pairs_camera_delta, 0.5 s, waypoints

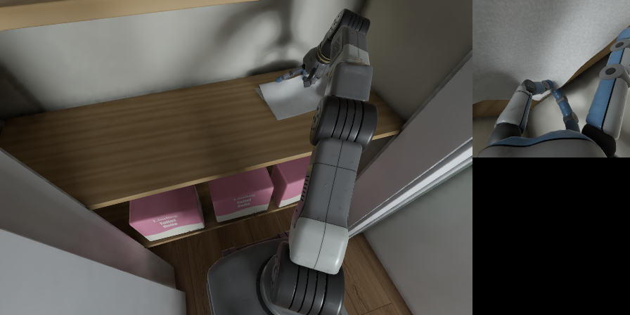R 226 -269 721, -12 10 99, -25 -97 7, 1, tips 0 -5 122, 99 0 106, 0 9 123, -96 0 108. Camera 1338, 0 -57 -82

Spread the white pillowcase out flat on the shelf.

position x=+0 y=-5 z=-6 rotation rx=+1.8 ry=-1.3 rz=+0.7 grip=-1 thumb thumb_x=+0 thumb_y=+3 thumb_z=-1 index index_x=+1 index_y=+0 index_z=-1 middle middle_x=+0 middle_y=-9 middle_z=-5 ring ring_x=-2 ring_y=+0 ring_z=-2
